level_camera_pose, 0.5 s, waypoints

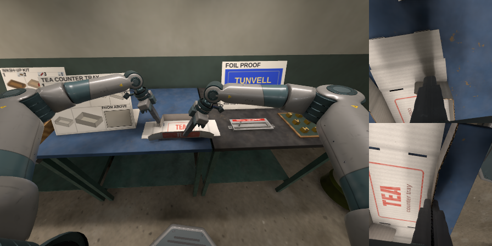R 7 475 427, -42 91 -2, 4 0 -100, 1. L -149 480 528, 29 96 2, -4 -1 100, 0. Base. Head 6 43. Camera 514, 0 69 73, 100 0 0
R502619357458591498504500400001 L463620382529596502496499600000 B500500500 E500500

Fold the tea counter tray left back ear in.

R502619357458591499504500400000 L476622386542591502495500600000
